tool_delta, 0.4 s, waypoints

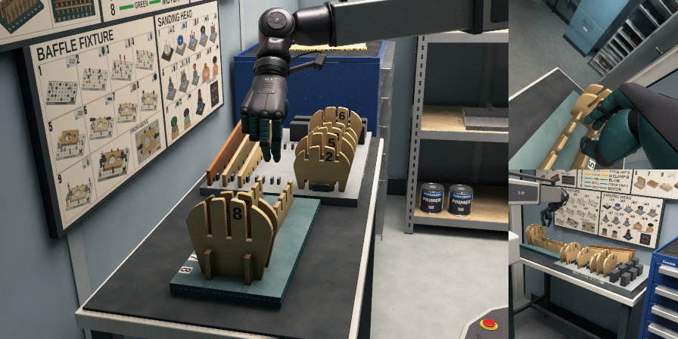R 24 324 927, -2 100 -1, -21 -1 -98, 18, tips 15 31 122, 24 64 123, 6 64 123, -9 31 78, -18 32 69. Base. Camera 518, -1 36 93, 100 4 0

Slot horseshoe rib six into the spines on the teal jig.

R532345496501501502502t500499500i500501500m500501500r500500500l500500501 B500500500
